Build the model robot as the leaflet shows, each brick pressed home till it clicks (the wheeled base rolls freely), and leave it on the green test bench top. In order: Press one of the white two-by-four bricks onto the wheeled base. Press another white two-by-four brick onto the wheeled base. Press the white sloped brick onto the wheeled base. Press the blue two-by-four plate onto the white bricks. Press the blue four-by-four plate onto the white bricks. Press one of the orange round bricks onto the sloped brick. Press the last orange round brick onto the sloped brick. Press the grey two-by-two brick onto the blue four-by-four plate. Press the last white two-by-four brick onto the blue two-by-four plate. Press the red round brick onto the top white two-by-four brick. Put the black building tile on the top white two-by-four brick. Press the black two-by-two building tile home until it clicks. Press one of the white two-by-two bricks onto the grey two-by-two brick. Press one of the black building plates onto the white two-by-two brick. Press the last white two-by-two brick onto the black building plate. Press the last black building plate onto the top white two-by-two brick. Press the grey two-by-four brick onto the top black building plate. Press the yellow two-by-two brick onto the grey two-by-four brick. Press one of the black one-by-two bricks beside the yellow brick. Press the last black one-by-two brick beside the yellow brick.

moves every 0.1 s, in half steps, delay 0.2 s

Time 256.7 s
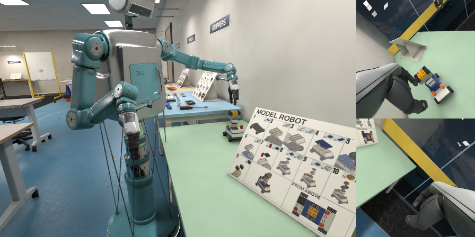C515 R461570410500600500521500402014t515526624i515568625m507544574e394551461 L584561561500600499490501599027t515482624i515425625m506457574e526499623

hold
hold
hold
hold
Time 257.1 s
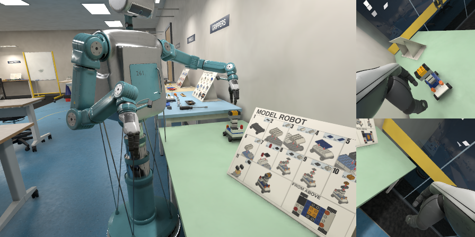C515 R461570410500600500521500402014t515526624i515568625m507544574e394551461 L584561563500600499490500599027t515482624i515425625m506457574e526499624

hold
hold
hold
hold
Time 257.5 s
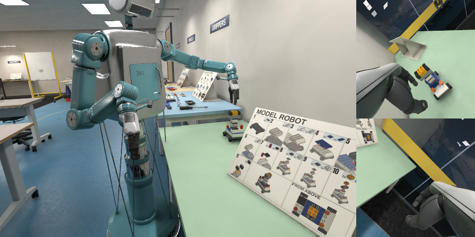C515 R461570410500600500521500402014t515526624i515568625m507544574e394551461 L584561563500600500490500599027t515482624i515425625m506457574e526499624

hold
hold
hold
hold
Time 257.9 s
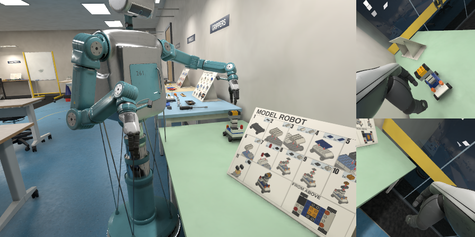C515 R461570410500600500521500402014t515526624i515568625m507544574e394551461 L584561563500600500490500599027t515482624i515425625m506457574e526499624

done
